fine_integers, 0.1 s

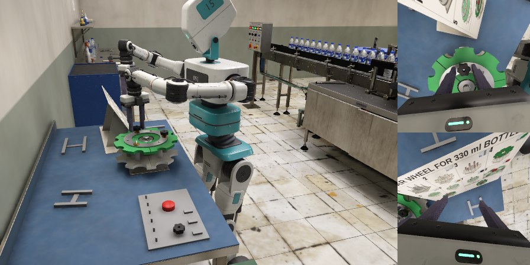R 360 -380 257, 0 0 -100, -64 -77 0, 98. L 429 -84 165, 0 0 -100, -99 -17 0, 49. Base. Camera 897 1263 699, -48 -79 -37, -86 52 1
35990,-37957,25747,29522,-10631,33,9816,42922,-8436,16470,23992,-20277,72,4926,0,0,0

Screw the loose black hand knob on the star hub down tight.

36010,-37933,25771,29523,-10627,35,9816,42906,-8499,16472,28182,-13860,-7,4872,-4,0,3
